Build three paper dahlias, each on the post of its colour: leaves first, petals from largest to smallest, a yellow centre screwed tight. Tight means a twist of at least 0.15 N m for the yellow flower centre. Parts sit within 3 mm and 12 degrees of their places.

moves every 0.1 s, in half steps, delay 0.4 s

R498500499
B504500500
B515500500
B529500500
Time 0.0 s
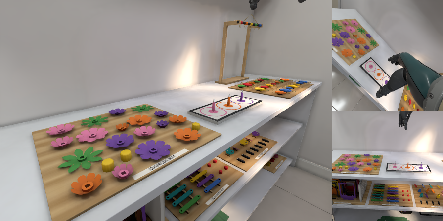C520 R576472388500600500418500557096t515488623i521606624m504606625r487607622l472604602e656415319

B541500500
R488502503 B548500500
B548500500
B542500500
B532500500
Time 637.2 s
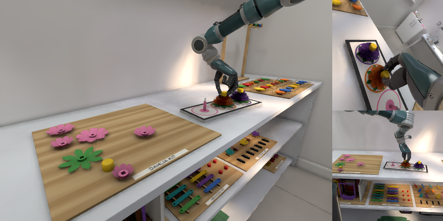C520 R560547427500600500592500461019t514527624i524561625m506562625r490543556l478541551e583461381

hold
hold
hold
hold
hold
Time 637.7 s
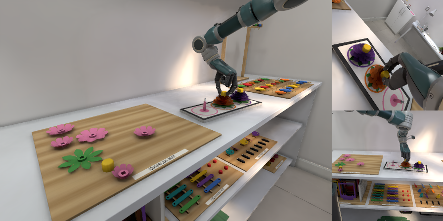C520 R560547427500600500584500446020t514526624i524561625m506562625r490543556l478541551e581463381

hold
Rt501504500i500499500m500498499
Rt500501500i500500501m500499500
R502498496t500499500i500501500m500501500
R502498496t500499500i500502500m500502500
Rt500498500i500503500m500503500
Rt500498500i500504500m500503500
Rt501494500i500508500m500508500r500500503l500500502
Rt501495500i500507500r500499504l500499503
Rt501498500r500498507l501498506
Rt501501500i500502500m501502500
Rr500500503l500500503
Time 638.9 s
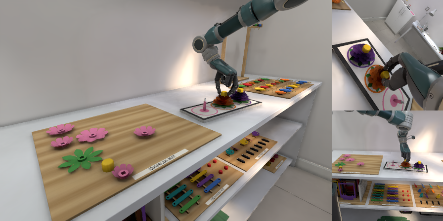C520 R560547427500600500584500446029t513523624i524566625m506566625r490543557l478541551e582463381

Rr500500502l500500502
R499498497500498500500r500500502l500500502
R499498497500492500500
R502496496500482500500r500499502
R502496496502472501500
R502496496502464501500r500500501
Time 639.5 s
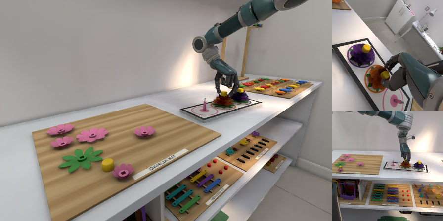C520 R560547427500600500584500446035t515521624i524571626m507572625r490541564l478540558e582463381

R501496498500460500500
R501496498500460500500
R499498497500460500500
R502498496501462498500
R502498496501462498500
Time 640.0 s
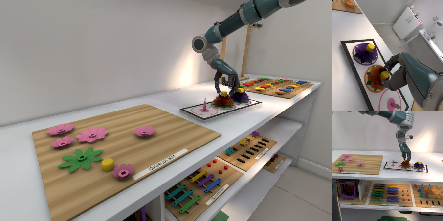C520 R560547427500600500594500467035t515521624i524571626m507572625r490540566l479539559e585460381

R499498497500460500500
R501498498500460500500
R501498498502462501500
R500498496502462501500
R500498496500460500500
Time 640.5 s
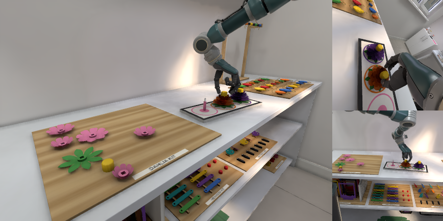C520 R560546427501600500600499503035t515521624i524571626m507572625r490540566l479539559e589455381

R499498497500460500500
R499498497499462502500
R499498497499462502500
R501498498500460500500
R502498496500460500500
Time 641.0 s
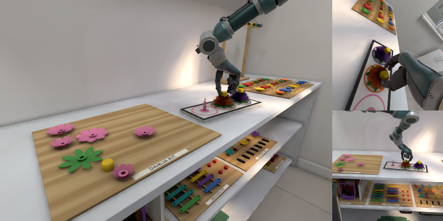C520 R560546427500600500592500539035t515521624i524571626m507572625r490540566l479539559e593449380

R501498498502462501500
R501498498502462501500
R499498497500460500500
R500498496500460500500
R499500497500462500500
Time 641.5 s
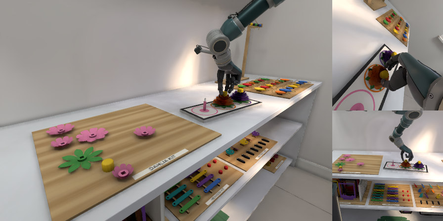C520 R560546427500600499574500567035t515521624i524571626m507572625r490540566l479539559e596443379

R501498498500462500500
R499498497500460500500
R502498496502460501500
R500500496501462503500
R499498497499462502500
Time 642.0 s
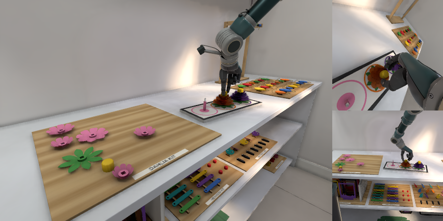C520 R560547427501600500542500591035t515521624i524571626m507572625r490540566l479539559e598435378

R499498497500462500500
R501498498500460500500
R500500496500466500500
R501500498500478500500
R501500498502488501500
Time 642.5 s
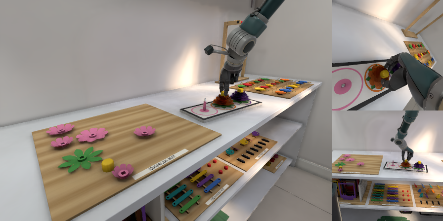C520 R559546427500600500507500600035t515521624i524571626m507572625r490540566l479539559e599430378

hold
hold
hold
hold
R499498497
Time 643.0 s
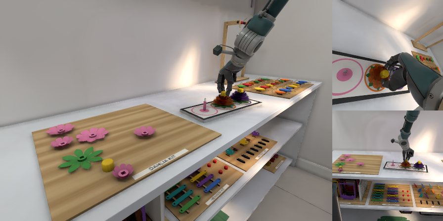C520 R560547427500600500485500599035t515521624i524571626m507572625r490540566l479539559e599428378

R496498498
hold
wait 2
Rt500504500i500495500m500495500
hold
Rt500504500i500494500m500495500
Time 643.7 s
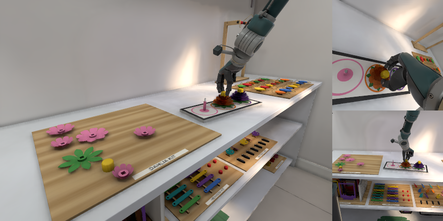C520 R559547427500600500484500599035t515521624i524571626m507572625r490540566l479539559e599428378

Rt500503500i500494500m500495500
Rt500503500i500494500m500495500
Rt500503501i500494500m500495500
Rt500504501i500499500m500499500
Rt500502499i500498499m500498499
R502500496t501506498i499496498m500497498r500500498l500500499
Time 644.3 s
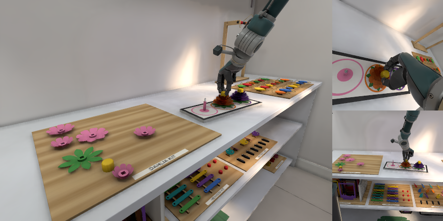C520 R559547427500600500484500599022t515526624i524563626m507564626r490540566l479539559e599428378

Rt501507497i499494498m499495498r500500497l501500497
hold
Rt500508499i499494499m500495499r500500497
Rt500508499r500500497l500500498
Rl500500498
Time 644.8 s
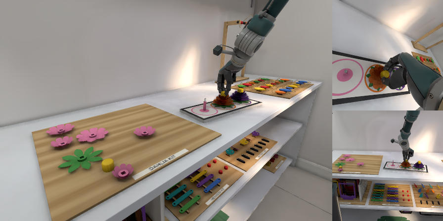C520 R559547427500600500484500599020t515528624i524562625m506563625r490540564l479539557e599428378

Rr500500497l500500498
Rl500501498
Rr500501497l500501498
hold
Rr500501498l500501498
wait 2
